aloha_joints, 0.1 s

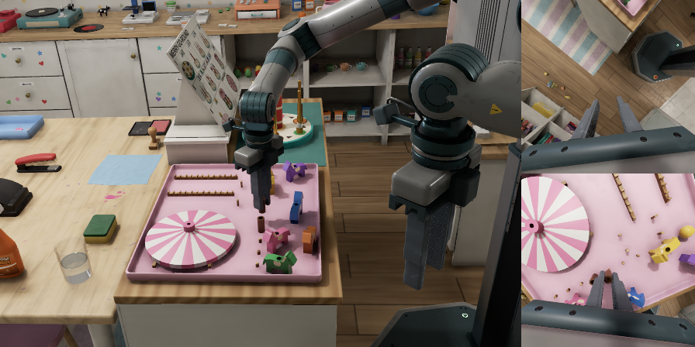R joints 59 30 -85 98 -119 83 114, 559 -130 825, 1 0 -100, -72 -69 0, 17. L joints 36 87 -31 129 91 -95 170, 397 474 1094, 0 0 -100, -78 -63 0, 42. Torso joints 824. Base. Camera 647 1000 1570, -7 -86 -50, -99 11 -5
[0.628, 1.513, -0.543, 2.250, 1.585, -1.664, 2.961, 0.33, 1.027, 0.530, -1.482, 1.707, -2.071, 1.448, 1.995, 0.13, 0.824, 0.000, 0.000, 0.000]

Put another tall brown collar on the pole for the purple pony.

[0.629, 1.513, -0.543, 2.251, 1.585, -1.664, 2.962, 0.33, 1.097, 0.593, -1.442, 1.822, -1.989, 1.533, 2.020, 0.00, 0.824, 0.000, 0.000, 0.000]
